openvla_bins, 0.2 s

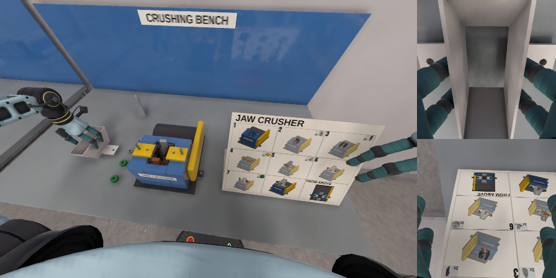R 387 69 294, 0 61 79, -100 -7 5, 112, tips 19 -66 131, 19 66 131, -19 66 131, -19 -66 131. L -504 13 594, 0 61 79, 99 10 -8, 52, tips 18 34 130, 19 -34 131, -19 -34 131, -19 34 131. Camera 546, 0 -61 -80

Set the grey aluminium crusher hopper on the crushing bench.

128 128 128 128 128 128 255 128 128 128 128 128 128 128 128 128 128 128 128 129 130 129 128 128 128 84 128 128 128 128 128 128 128 128 128 128 128 128
